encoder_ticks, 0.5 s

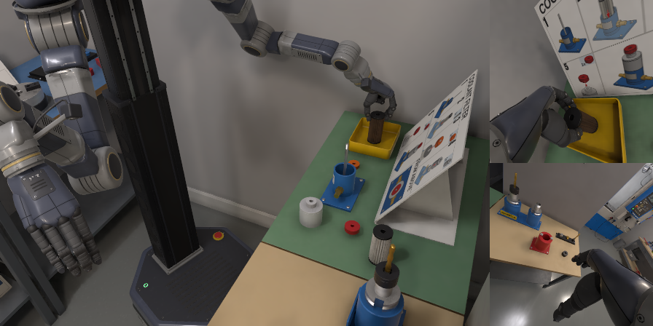R joints 25 37 16 109 15 -115 -31, 443 -392 330, 0 0 -100, 100 0 0, 96, tips 15 -12 123, 21 106 124, 4 106 125, -13 107 122, -28 104 102. L joints 104 39 -89 87 13 -60 47, 385 548 98, 0 0 -100, -56 -83 0, 36, tips 16 -20 124, 24 -71 125, 7 -70 125, -10 -43 56, -22 -42 51. Torso joints 714. Base. Camera 992 -455 838, -62 47 -63, 65 75 -7
2336,2472,2235,3286,2218,736,1695,96,15,-12,123,21,106,124,4,106,125,-13,107,122,-28,104,102,3230,2494,1030,3034,2198,1363,2584,36,16,-20,124,24,-71,125,7,-70,125,-10,-43,56,-22,-42,51,714,0,0,2048

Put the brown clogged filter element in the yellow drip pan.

2336,2472,2235,3286,2218,736,1695,96,15,-12,123,21,106,124,4,106,125,-13,107,122,-28,104,102,3228,2496,1030,3030,2203,1369,2576,38,16,-18,124,24,-73,125,6,-72,125,-11,-43,56,-21,-42,51,714,0,0,2048
